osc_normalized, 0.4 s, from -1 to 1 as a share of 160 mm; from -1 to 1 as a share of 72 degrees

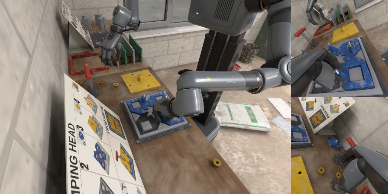R 532 -252 914, 0 0 -100, 97 26 0, 44, tips 17 17 123, 26 77 124, 6 77 124, -15 77 121. L 540 134 824, -16 -2 -99, -1 100 -2, 13, tips 17 -32 123, 25 -61 125, 6 -61 124, -13 -55 121. Camera 906 402 1324, -51 -55 -66, -75 66 2

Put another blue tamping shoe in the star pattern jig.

[0.000, 0.000, 0.000, 0.000, 0.000, 0.000, 0.29, 0.000, 0.023, 0.000, 0.001, -0.026, 0.000, 0.000, -0.015, 0.002, 0.003, -0.023, 0.000, 0.000, 0.000, -0.005, 0.000, 0.000, 0.000, 0.69, -0.029, 0.165, 0.061, 0.012, -0.124, 0.045, 0.000, -0.061, 0.023, 0.003, -0.013, 0.000]
